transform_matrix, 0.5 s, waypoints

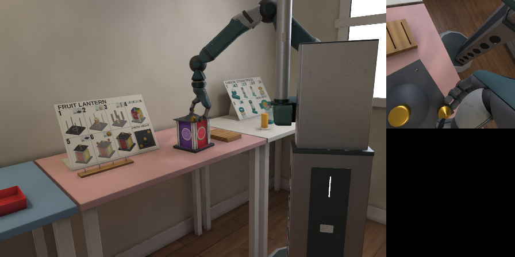R 51 552 175, 13 59 -80, -18 -78 -60, 29, tips 15 25 124, 21 69 125, 4 69 125. Base. Camera -1225 225 437, 94 25 -24, 25 -97 -4
matrix: 0.975 -0.178 0.134 0.051 -0.223 -0.779 0.586 0.552 0.000 -0.601 -0.799 0.175; gripper: 0.029; thumb: 0.015 0.025 0.124; index: 0.021 0.069 0.125; middle: 0.004 0.069 0.125
base: 0.000 0.000 0.000

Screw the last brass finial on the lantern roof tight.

matrix: 0.969 -0.198 0.149 0.049 -0.248 -0.775 0.581 0.551 0.001 -0.600 -0.800 0.173; gripper: 0.015; thumb: 0.015 0.033 0.124; index: 0.021 0.062 0.125; middle: 0.004 0.062 0.125
